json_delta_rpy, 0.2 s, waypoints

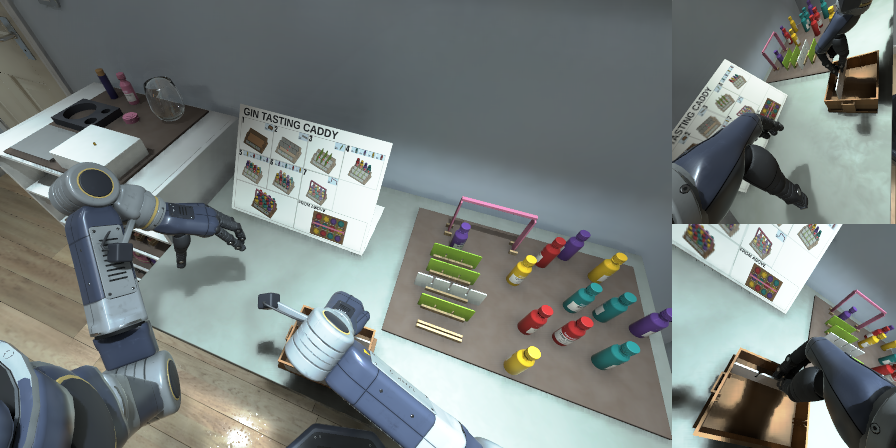R 342 46 91, -4 12 -99, 93 -36 -9, 0, tips 13 45 123, 24 48 125, 5 50 123, -10 43 56, -22 42 51. L 428 300 183, 0 0 -100, -50 87 0, 96, tips 15 12 123, 21 -106 124, 4 -106 125, -13 -107 122, -28 -104 102. Base. Camera 108 11 710, 63 8 -78, 12 -99 0

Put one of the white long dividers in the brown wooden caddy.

{"right": {"position": {"x": 0.2, "y": -0.2, "z": -8.6}, "rotation": {"roll": 0.0, "pitch": -0.3, "yaw": 0.0}, "thumb": {"thumb_x": 1.3, "thumb_y": 21.5, "thumb_z": -10.7}, "index": {"index_x": -2.0, "index_y": -6.0, "index_z": -2.0}, "middle": {"middle_x": 0.0, "middle_y": -8.6, "middle_z": -5.1}, "ring": {"ring_x": -0.3, "ring_y": -0.5, "ring_z": 0.6}, "little": {"little_x": 0.4, "little_y": 0.0, "little_z": 0.0}}, "left": {"position": {"x": 0.1, "y": 0.1, "z": -0.1}, "rotation": {"roll": 0.1, "pitch": 0.0, "yaw": 0.0}}, "base": {"forward": -0.1, "left": 0.1, "turn_left": 0.0}}
